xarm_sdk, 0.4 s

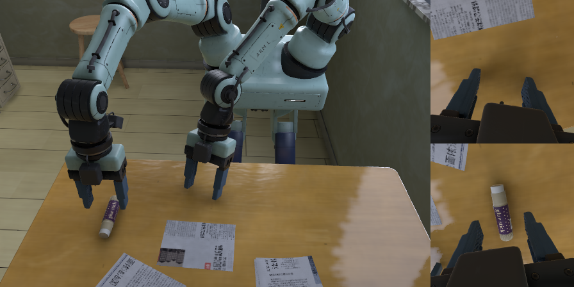R 515 -350 60, 8 0 -100, 0 -100 0, 60. L 435 -163 22, 31 -15 -94, -43 -90 0, 60. Camera 991 -113 609, -77 -3 -64, -4 100 0
right.set_servo_cartesian([515.2, -350.5, 60.0, -179.7, -4.8, 0.2])
right.set_gripper_position(544)
left.set_servo_cartesian([435.2, -162.8, 22.5, 179.7, -20.1, -25.4])
left.set_gripper_position(544)

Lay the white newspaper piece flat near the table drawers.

right.set_servo_cartesian([515.2, -350.4, 60.1, -179.7, -4.8, 0.2])
left.set_servo_cartesian([498.4, -166.5, 56.4, 180.1, -25.9, -24.2])
